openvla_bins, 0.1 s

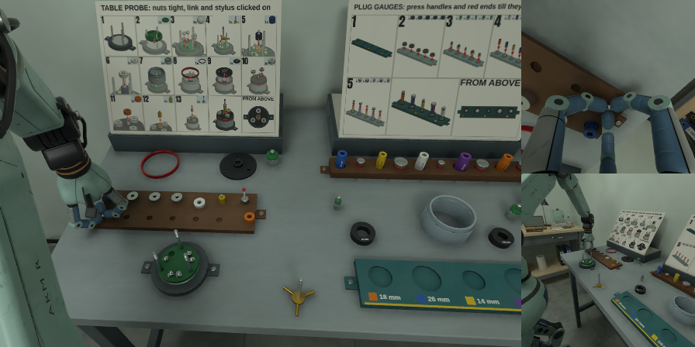R -336 93 723, 2 69 72, -100 2 1, 7, tips 0 -11 131, 10 6 131, -10 5 131. Base. Camera 1467, -2 -69 -72

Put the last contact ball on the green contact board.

128 128 128 128 128 128 0 128 128 128 128 128 128 128 128 128 128 128 128
